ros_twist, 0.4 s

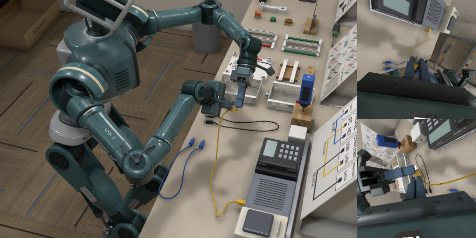R 477 27 215, 42 64 -64, 0 -71 -70, 2. L 508 45 211, 2 -69 -72, -1 -72 69, 12. Base. Camera 753 -1365 1293, -24 74 -63, 95 31 0

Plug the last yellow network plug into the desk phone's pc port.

right_twist: {linear: {x: 0.000, y: 0.000, z: 0.000}, angular: {x: 0.00, y: 0.00, z: 0.00}}
right_gripper: {position: 0.030}
left_twist: {linear: {x: 0.000, y: 0.000, z: 0.000}, angular: {x: 0.00, y: 0.00, z: 0.00}}
left_gripper: {position: 0.000}
cmd_vel: {linear: {x: 0.000, y: 0.000}, angular: {z: 0.000}}
